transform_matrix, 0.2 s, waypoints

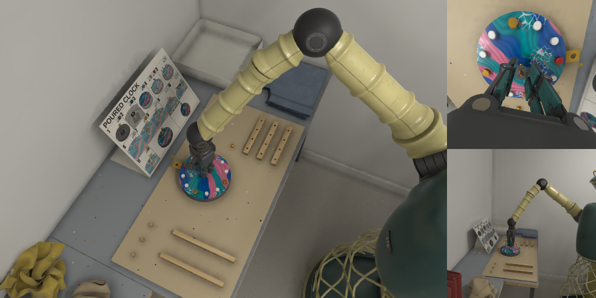R 776 -278 93, 0 0 -100, 72 -70 0, 25. Base. Camera 616 369 1336, 7 -51 -86, -99 -11 -1
matrix: 0.696 0.718 -0.004 0.776 0.718 -0.696 -0.003 -0.278 -0.005 -0.001 -1.000 0.093; gripper: 0.025
base: 0.000 0.000 0.000

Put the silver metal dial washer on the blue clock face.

matrix: 0.696 0.718 -0.002 0.776 0.718 -0.696 -0.003 -0.277 -0.003 0.000 -1.000 0.071; gripper: 0.000
